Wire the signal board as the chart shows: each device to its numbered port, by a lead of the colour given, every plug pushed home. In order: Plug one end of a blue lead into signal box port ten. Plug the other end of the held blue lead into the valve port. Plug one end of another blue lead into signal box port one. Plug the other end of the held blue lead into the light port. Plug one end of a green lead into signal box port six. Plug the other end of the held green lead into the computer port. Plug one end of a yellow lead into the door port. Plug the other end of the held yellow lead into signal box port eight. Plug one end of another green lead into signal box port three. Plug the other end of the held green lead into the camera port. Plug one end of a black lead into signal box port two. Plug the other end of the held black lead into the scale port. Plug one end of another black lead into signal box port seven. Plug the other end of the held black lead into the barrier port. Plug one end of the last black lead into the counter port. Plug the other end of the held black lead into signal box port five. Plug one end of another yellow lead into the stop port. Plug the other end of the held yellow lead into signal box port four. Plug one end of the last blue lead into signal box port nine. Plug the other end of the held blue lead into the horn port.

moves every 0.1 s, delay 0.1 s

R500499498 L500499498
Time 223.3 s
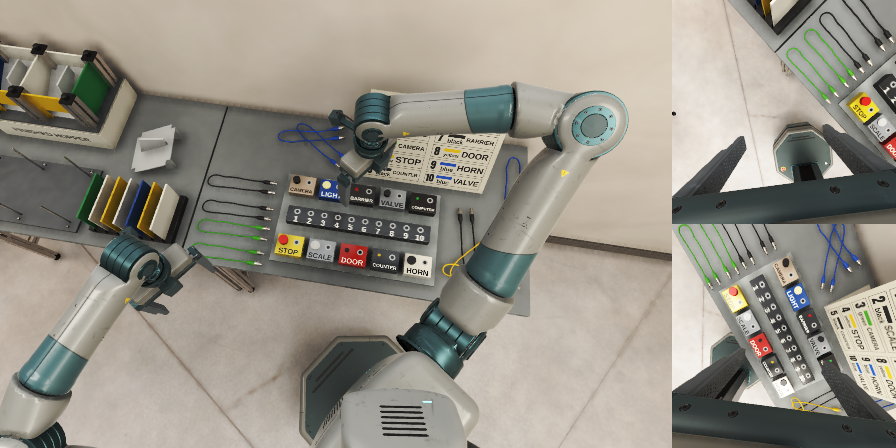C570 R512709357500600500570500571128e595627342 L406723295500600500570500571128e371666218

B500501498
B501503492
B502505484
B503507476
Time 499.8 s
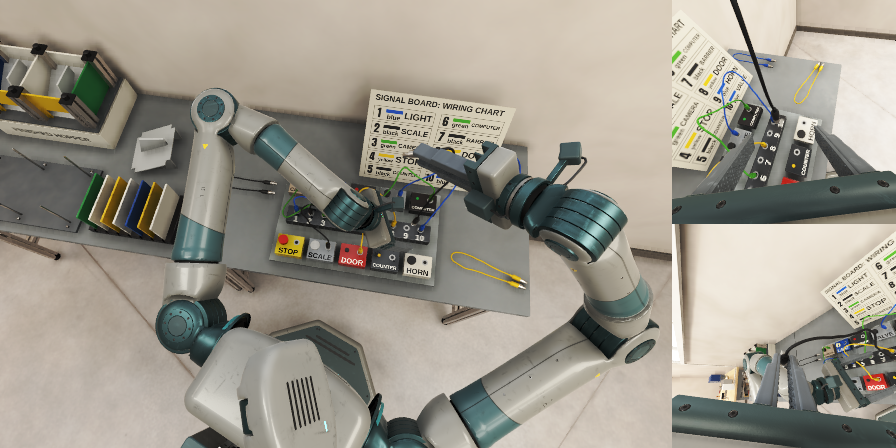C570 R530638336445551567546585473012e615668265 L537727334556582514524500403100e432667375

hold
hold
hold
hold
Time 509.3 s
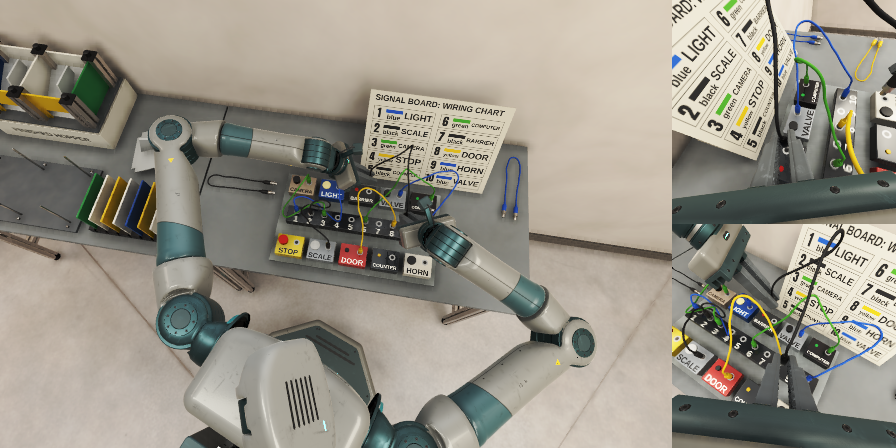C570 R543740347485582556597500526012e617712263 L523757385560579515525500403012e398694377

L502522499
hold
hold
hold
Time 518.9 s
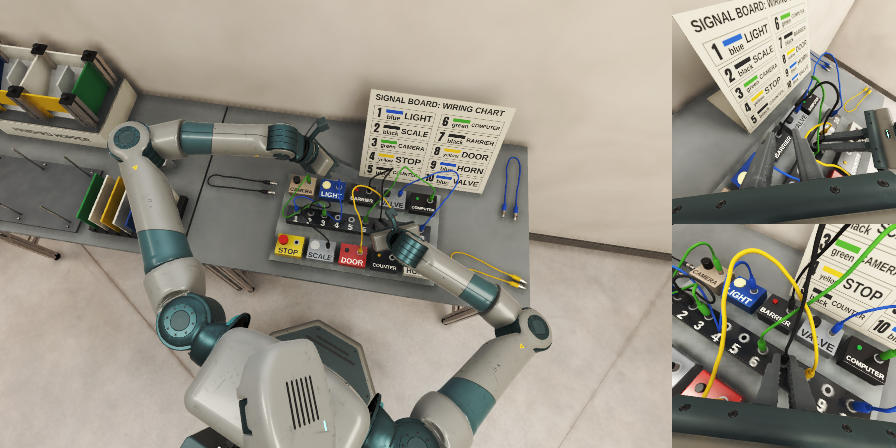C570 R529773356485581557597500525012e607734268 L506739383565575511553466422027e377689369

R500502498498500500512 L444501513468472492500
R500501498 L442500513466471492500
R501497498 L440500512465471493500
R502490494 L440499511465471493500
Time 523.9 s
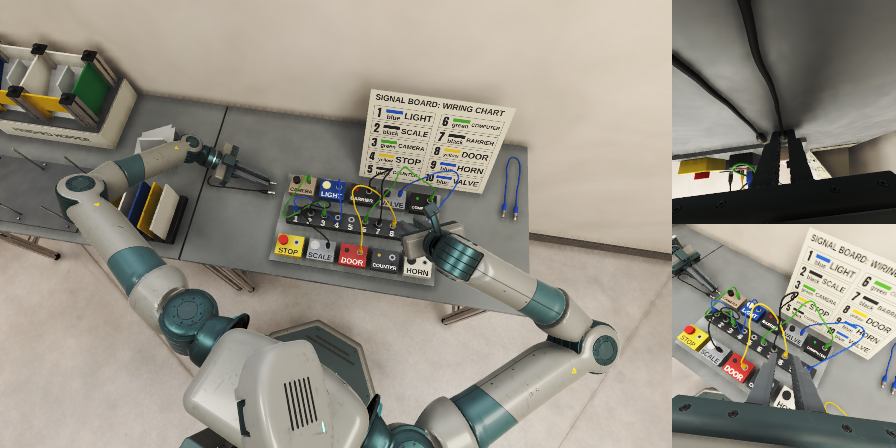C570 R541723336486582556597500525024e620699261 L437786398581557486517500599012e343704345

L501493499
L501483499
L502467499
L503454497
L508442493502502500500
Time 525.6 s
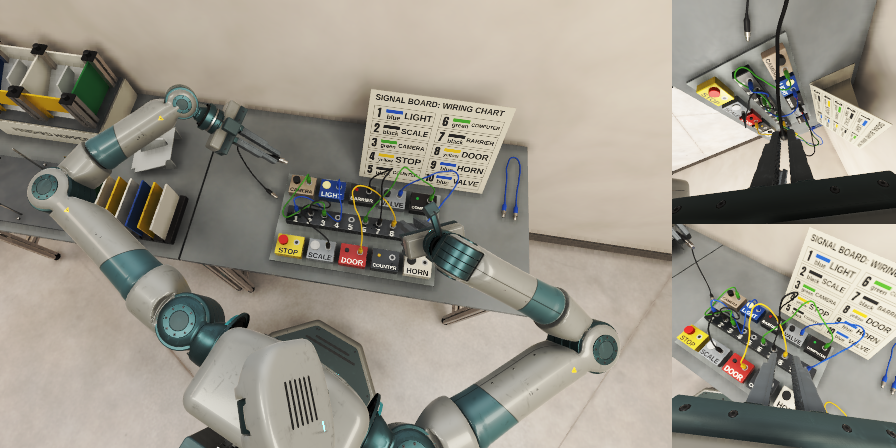C570 R541723336486582556597500525024e620699261 L455721384574565481539482590012e341691343

L523434480510509501500
L521434481510508500500
L517434484511508500500
L512435487511508500500
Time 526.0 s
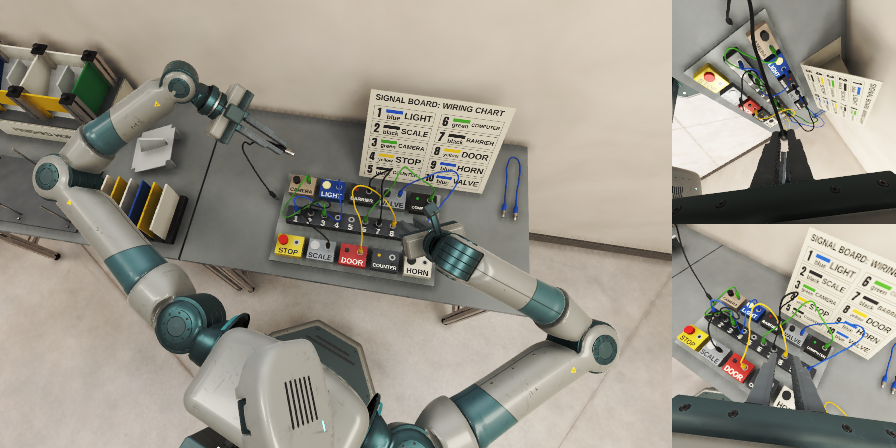C570 R541723336486582556597500525024e620700261 L463699378571568482547473584012e347684348

L508436489511508500500
L507438490511508499500
L507441490512509499500e521472511
L509445489512509499500e522471510
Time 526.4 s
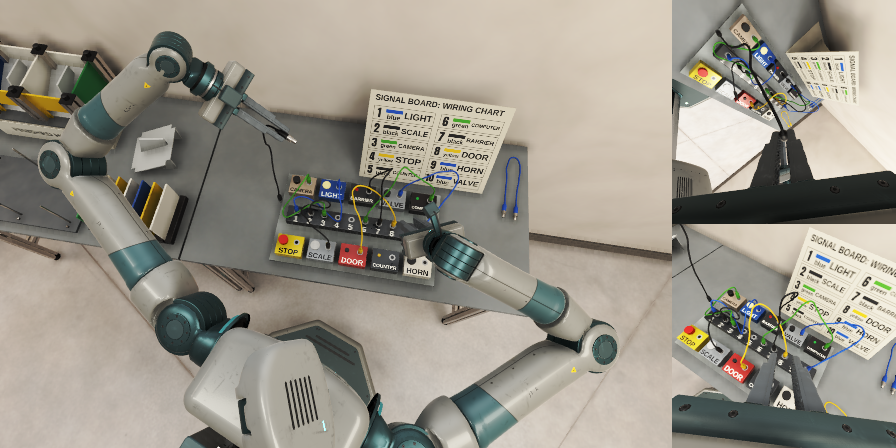C570 R541723336486582556597500525024e620700261 L466679375570570484554463575012e354676353

L511448489512508499500e522471509
L514452488512508498500e523472508
L516454487512507498500e523475508
L519458486513508498500e524475507
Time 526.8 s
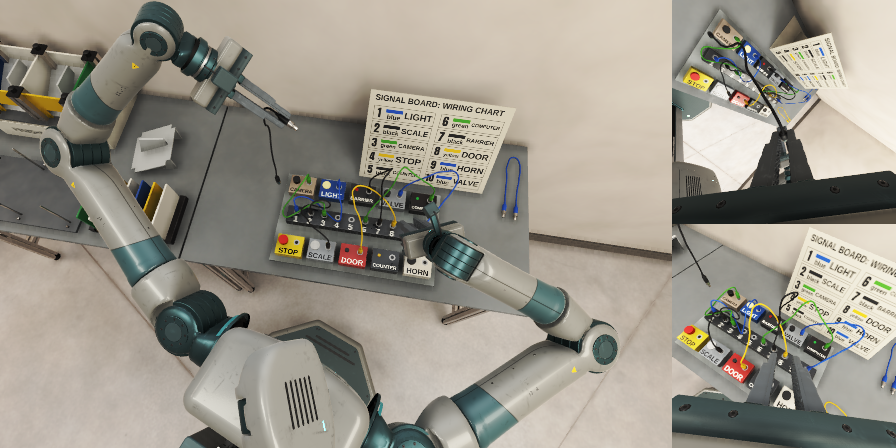C570 R541723336486582556597500525024e620699261 L469662372569571487561453564012e360667356

L522461484513508497500
L526465483513508497500
L528468482512507497500
L530472481512507497500
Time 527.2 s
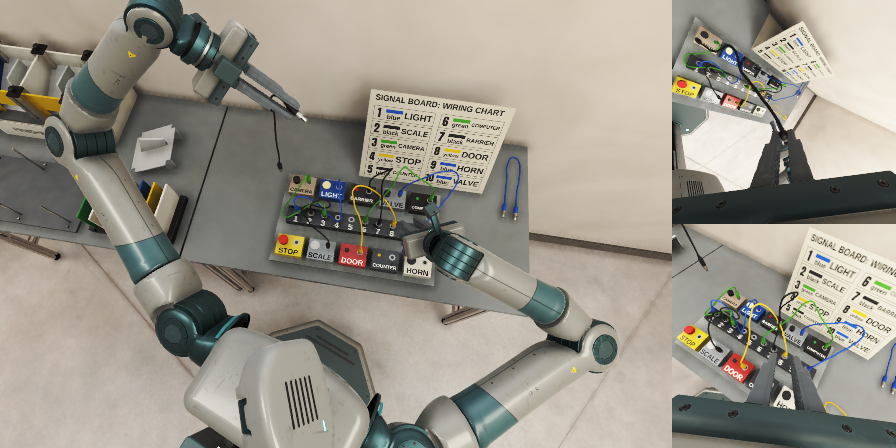C570 R541723336486582556597500525024e620700261 L475649367570571491564443551012e368659358

R500499499500500500540 L531475480512508496500
R498500499500500500540 L532478480512508496500
R495500500500500500540 L532481481511508496500e522484504
R491501502500500500540 L532484481511508496500e521485503
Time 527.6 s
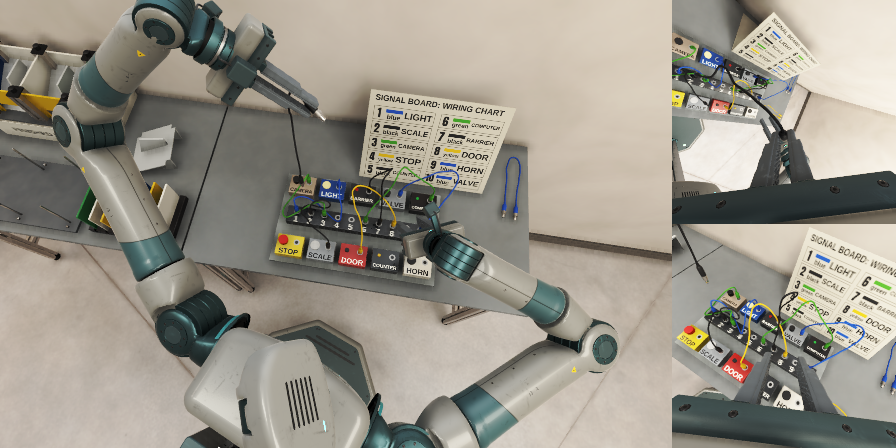C570 R541723336486582556597500525057e620699262 L485641362572569494566435537012e375652360

R487501503500499500534 L532488481511508495500
R484502504 L532492481511508495500
R483502505 L532494481510508495500
R482503505 L532497481510508495500
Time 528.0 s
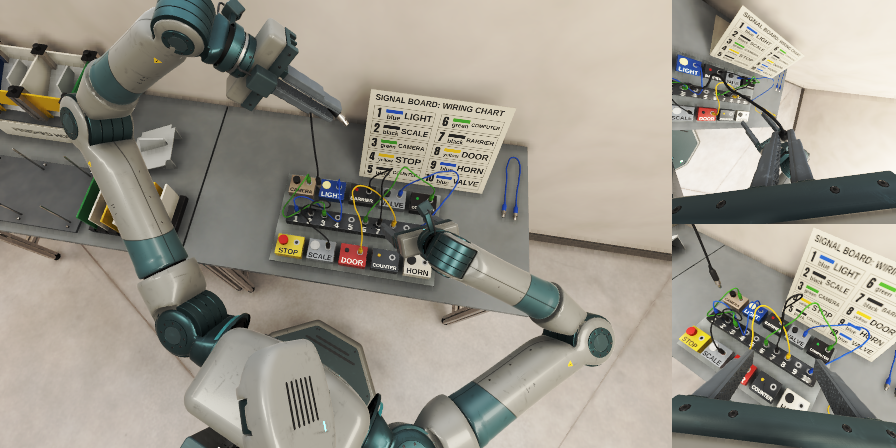C570 R538724337485582556597500526100e618700265 L496637356575567496565428523012e382648360

R482503505 L532499480510508495500
R482503505 L532500480510508495500
R482502505 L531500480509509494500e518498506
R482502505500499500500 L531500481509509494500
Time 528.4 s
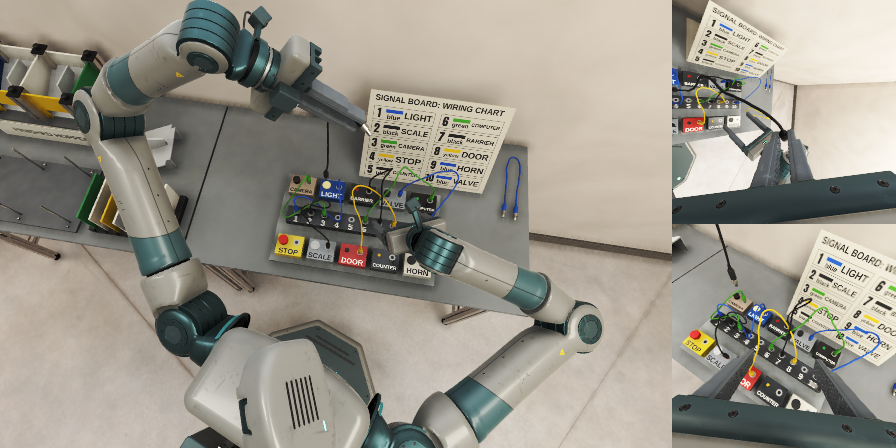C570 R532725340485582555597500526100e614700271 L506637350578563496563423509012e388647362

R482503505 L530501481508509494500
R482503505 L528501482508509495500
R484503504 L526500483507509495500
R486501503 L523500484507509495500
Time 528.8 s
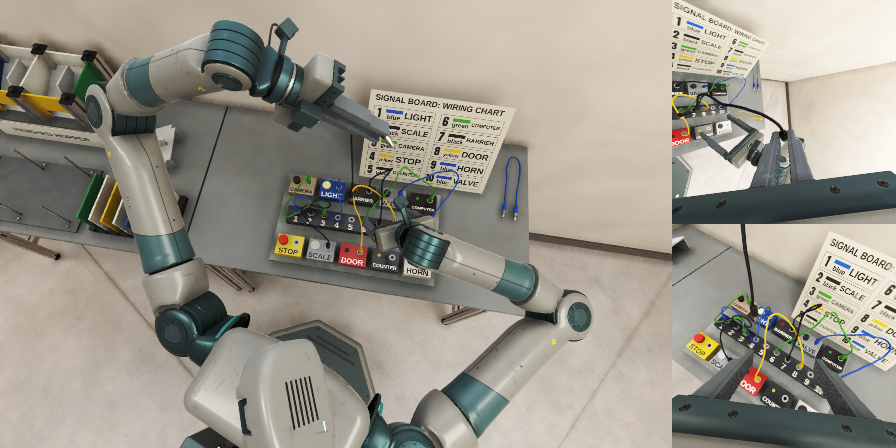C570 R526726342485582555596500527100e611700276 L516637345581559494558419495012e394646364

R489501502 L520500486507509494500
L517500487507509494500
L514499489506508495500
L511500491505507496500
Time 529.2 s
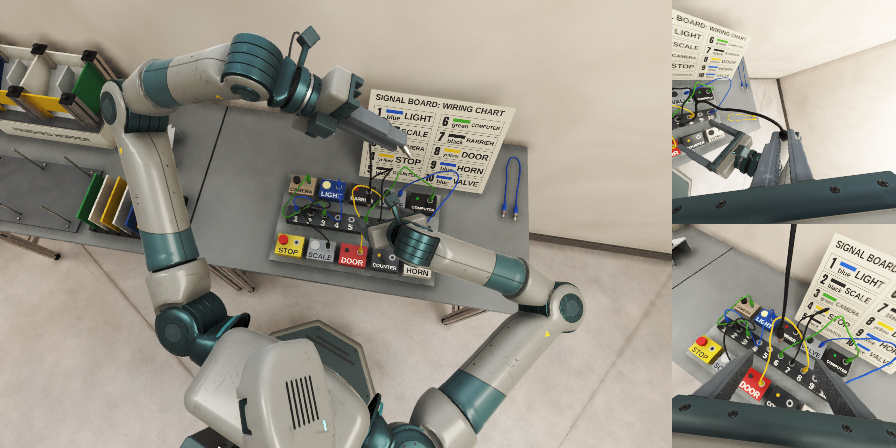C570 R522727343485582555596500527100e608700280 L523637341583554490552417483012e399647366

L509500492504507496500
L507499493503506497500
L504499495502504498500
L502499496
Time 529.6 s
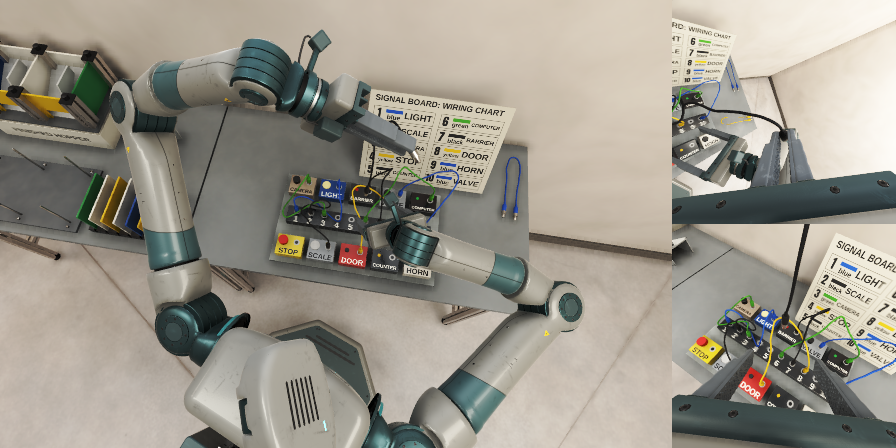C570 R522727343485582555596500527100e608700280 L526638338585551487547415475012e402650368

L501499497501501499500
hold
hold
hold
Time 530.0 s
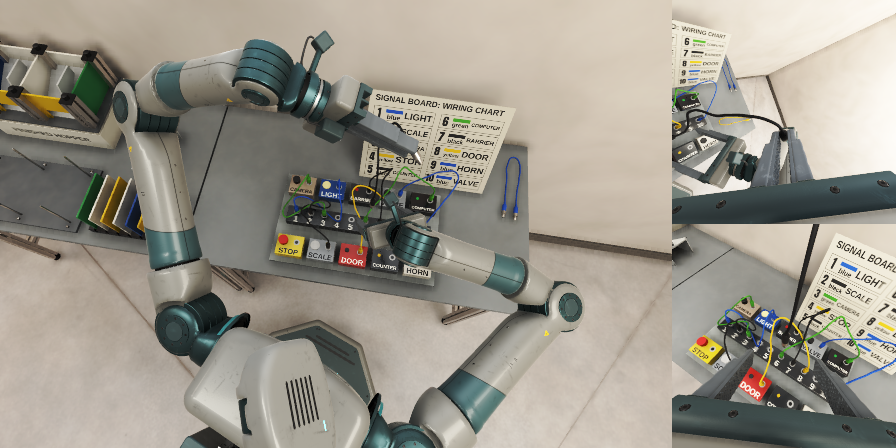C570 R522727343485582555596500527100e608700280 L527638338585550485546415473012e402650368

hold
hold
hold
hold
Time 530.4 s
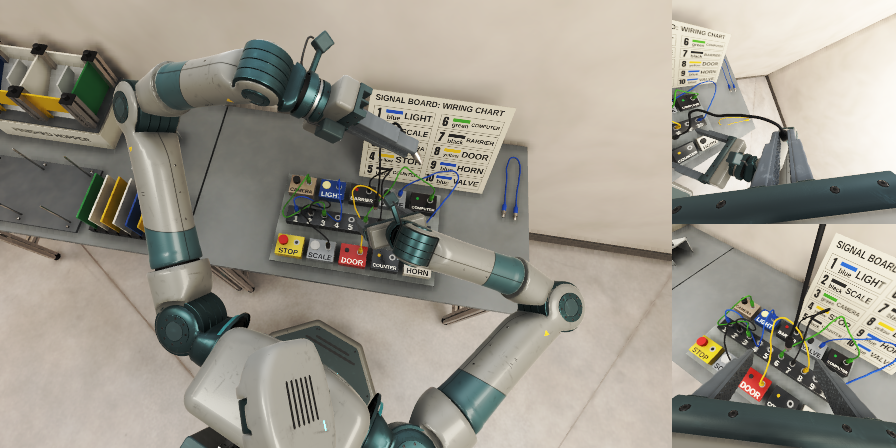C570 R522727343485582555596500527100e608700280 L527638338585550485546415473012e402650368

hold
hold
hold
hold
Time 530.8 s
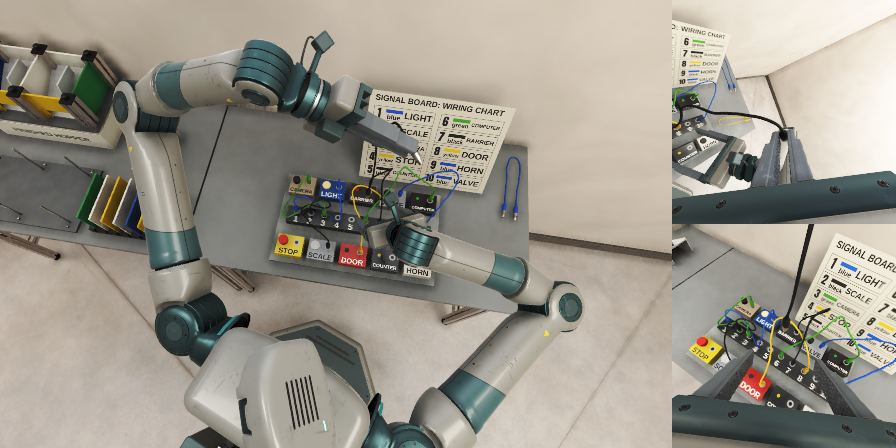C570 R522727343485582555596500527100e608700280 L527638338585550485546415473012e402650368

hold
hold
hold
hold
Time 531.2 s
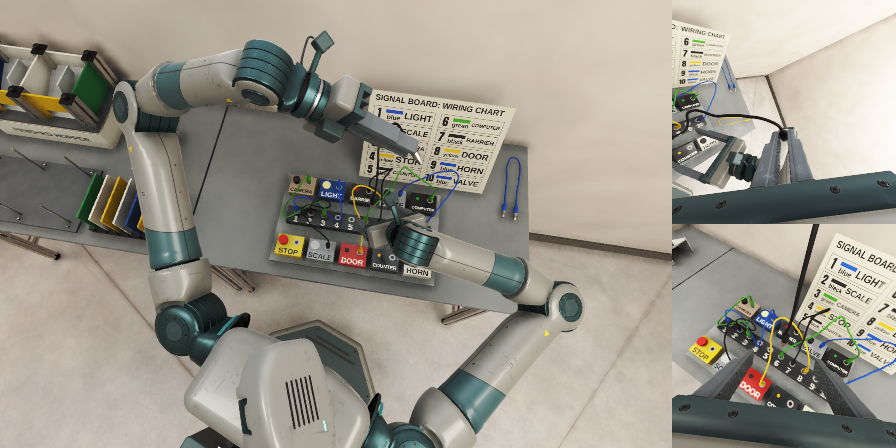C570 R522727343485582555596500527100e608700280 L527638338585550485546415473012e402650368

hold
hold
hold
hold
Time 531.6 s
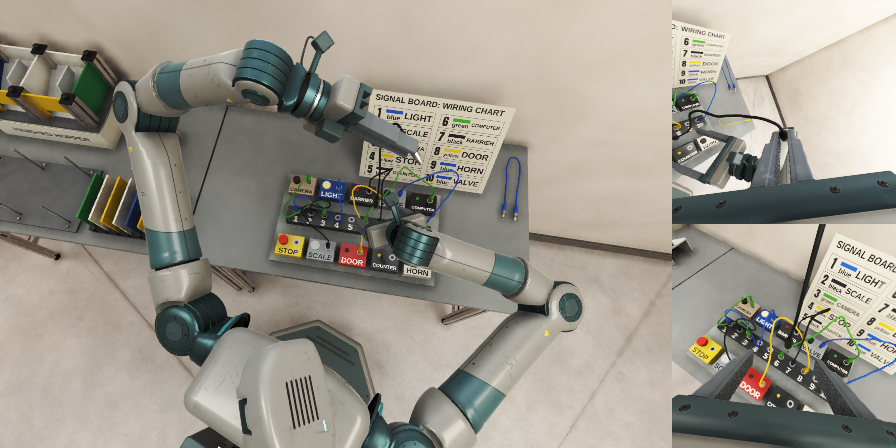C570 R522727343485582555596500527100e608700280 L527638338585550485546415473012e402650368

hold
hold
hold
hold
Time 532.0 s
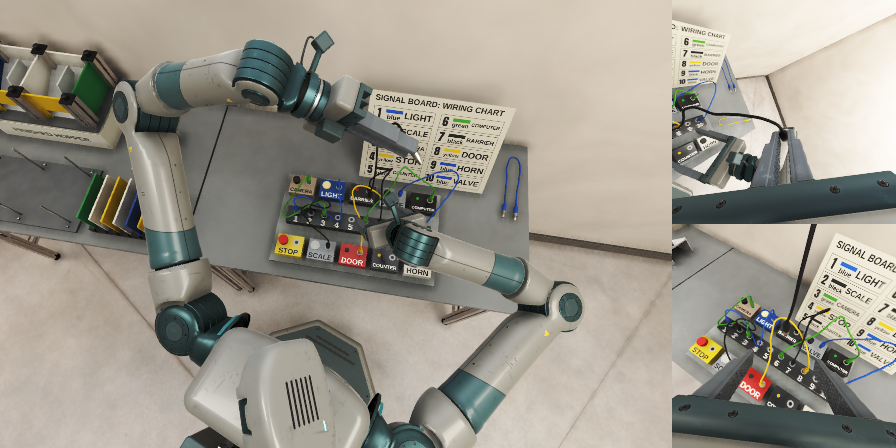C570 R522727343485582555596500527100e608700280 L527638338585550485546415473012e402650368

hold
hold
hold
hold
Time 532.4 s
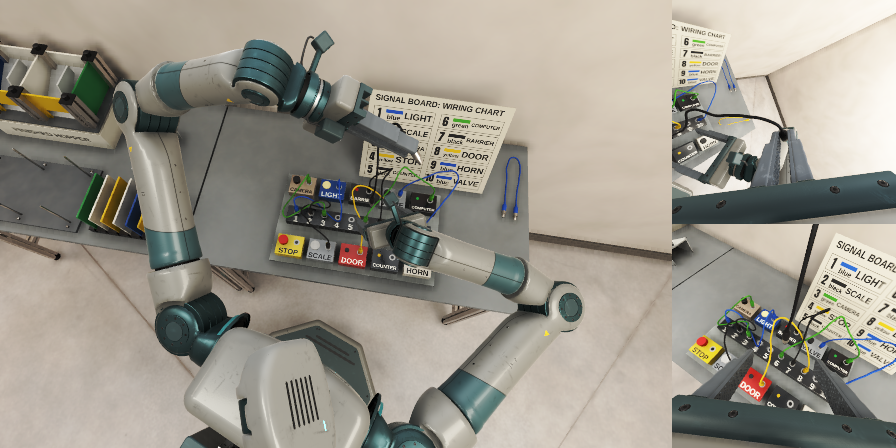C570 R522727343485582555596500527100e608700280 L527638338585550485546415473012e402650368

hold
hold
hold
hold
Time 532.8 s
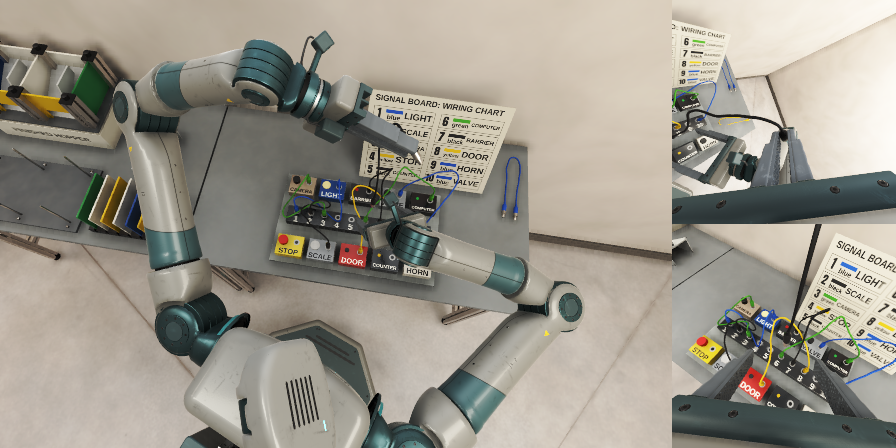C570 R522727343485582555596500527100e608700280 L527638338585550485546415473012e402650368

hold
hold
hold
R498499506
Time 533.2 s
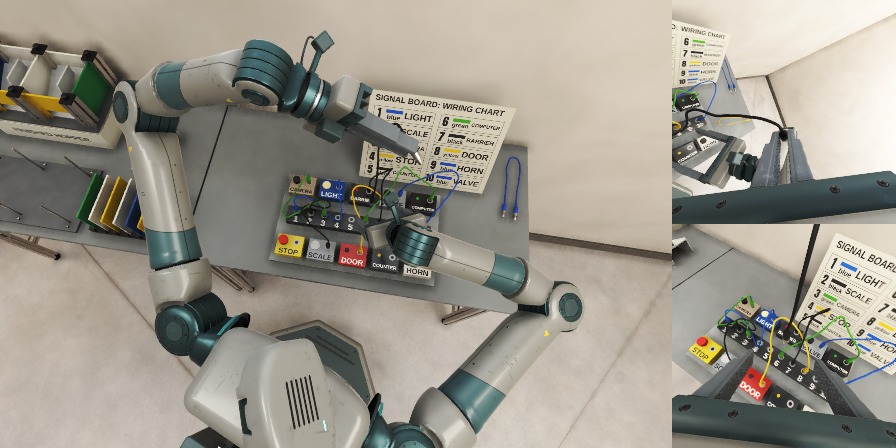C570 R522727343485582555596500527100e608700280 L527638338585550485546415473012e402650368

R495499514
R492499526
R490499534
R490499533
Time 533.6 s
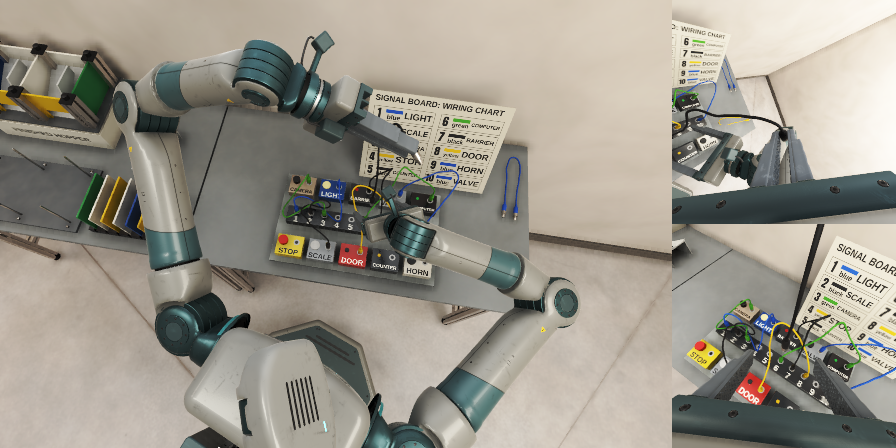C570 R521727348485582555596500527100e606700282 L527638338585550485546415473012e402650368

R492499527
R495499516
hold
hold
